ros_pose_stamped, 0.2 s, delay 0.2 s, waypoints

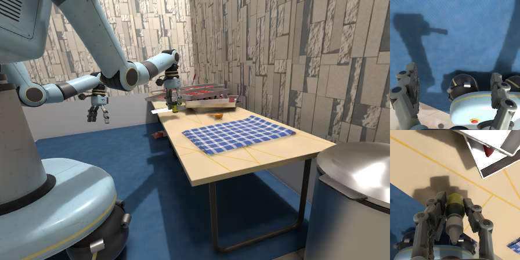R 619 -151 384, 0 1 -100, 0 -100 -1, 28. L 465 241 320, -24 0 -97, 0 -100 0, 104. Camera -158 -704 582, 82 47 -32, 48 -88 -7
right_pose: {position: {x: 0.6187, y: -0.1512, z: 0.3841}, orientation: {x: -1.000, y: -0.001, z: -0.002, w: 0.005}}
right_gripper: {position: 0.0277}
left_pose: {position: {x: 0.4651, y: 0.2413, z: 0.3195}, orientation: {x: 0.993, y: 0.000, z: -0.121, w: 0.000}}
left_gripper: {position: 0.1040}

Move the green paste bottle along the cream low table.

right_pose: {position: {x: 0.6388, y: -0.1077, z: 0.3852}, orientation: {x: -1.000, y: 0.000, z: 0.000, w: 0.000}}
right_gripper: {position: 0.0190}
left_pose: {position: {x: 0.4647, y: 0.2414, z: 0.3188}, orientation: {x: 0.993, y: 0.000, z: -0.121, w: 0.001}}
